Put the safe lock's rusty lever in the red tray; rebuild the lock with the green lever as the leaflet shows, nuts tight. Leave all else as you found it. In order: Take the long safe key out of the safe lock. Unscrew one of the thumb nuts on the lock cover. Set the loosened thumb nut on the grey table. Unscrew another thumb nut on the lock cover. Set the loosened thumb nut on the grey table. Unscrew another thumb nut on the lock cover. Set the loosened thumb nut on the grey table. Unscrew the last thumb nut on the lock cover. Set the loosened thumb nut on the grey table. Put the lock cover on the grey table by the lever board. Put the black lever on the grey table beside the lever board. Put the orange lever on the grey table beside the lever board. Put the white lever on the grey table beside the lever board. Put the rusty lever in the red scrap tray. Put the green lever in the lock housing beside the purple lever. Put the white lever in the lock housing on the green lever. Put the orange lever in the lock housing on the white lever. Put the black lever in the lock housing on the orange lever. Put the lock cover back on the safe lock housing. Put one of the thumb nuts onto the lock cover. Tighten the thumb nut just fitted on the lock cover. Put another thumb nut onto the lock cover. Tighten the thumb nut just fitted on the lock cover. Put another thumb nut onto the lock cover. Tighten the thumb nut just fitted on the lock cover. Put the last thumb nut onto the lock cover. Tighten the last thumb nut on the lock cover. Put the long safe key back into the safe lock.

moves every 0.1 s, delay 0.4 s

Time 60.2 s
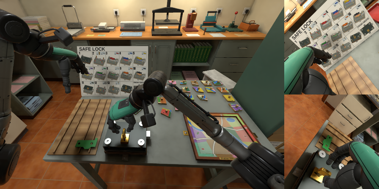C541 R483596310499600500400499504021t515530624i524566625m506566625r490540565l478539559e572583274 L440560340500600500490500401096t515512623i521394624m504394625r487393622l472396602e406579276 E506534

hold
hold
R500499500t500503500i500498500m500498500
R500499501t500505500i500495500m500496500
Rt500505500
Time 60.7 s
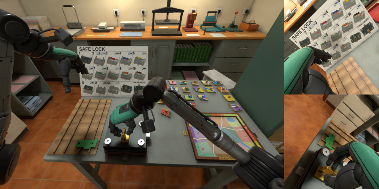C541 R483599310500600500400500504021t515529624i524565625m506565625r490540566l479539560e572584273 L440560340500600500490500401096t515512623i521394624m504394625r487393622l472396602e406579276 E506534

Rt500504500i500495500m500496500
Rt500504500i500495500m500496500
Rt500504500i500495500m500496500
Rt500504500i500495500m500496500
Rt500501500i500498500m500496500
Rt500499500i499500500m500498501
